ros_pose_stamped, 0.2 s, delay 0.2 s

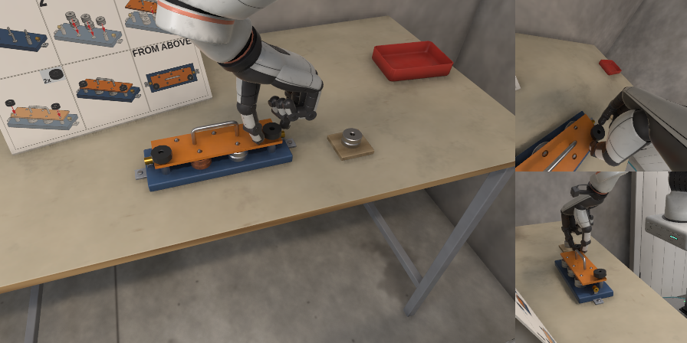R 624 143 76, 0 0 -100, 28 -96 0, 23, tips 21 35 177, 22 98 178, 9 61 105, -14 57 94, -31 55 84. Camera 139 359 507, 65 -25 -72, -36 -93 0
pose: {position: {x: 0.6238, y: 0.1425, z: 0.0758}, orientation: {x: -0.990, y: -0.140, z: 0.000, w: 0.000}}
gripper: {position: 0.0229}
thumb: {thumb_x: 0.0211, thumb_y: 0.0355, thumb_z: 0.1767}
index: {index_x: 0.0217, index_y: 0.0980, index_z: 0.1779}
middle: {middle_x: 0.0090, middle_y: 0.0614, middle_z: 0.1052}
ring: {ring_x: -0.0141, ring_y: 0.0572, ring_z: 0.0939}
little: {little_x: -0.0307, little_y: 0.0551, little_z: 0.0844}

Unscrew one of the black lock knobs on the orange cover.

pose: {position: {x: 0.6243, y: 0.1419, z: 0.0758}, orientation: {x: -1.000, y: 0.021, z: 0.005, w: 0.000}}
gripper: {position: 0.0226}
thumb: {thumb_x: 0.0214, thumb_y: 0.0357, thumb_z: 0.1767}
index: {index_x: 0.0215, index_y: 0.0973, index_z: 0.1778}
middle: {middle_x: 0.0089, middle_y: 0.0612, middle_z: 0.1051}
ring: {ring_x: -0.0142, ring_y: 0.0572, ring_z: 0.0939}
little: {little_x: -0.0303, little_y: 0.0550, little_z: 0.0844}
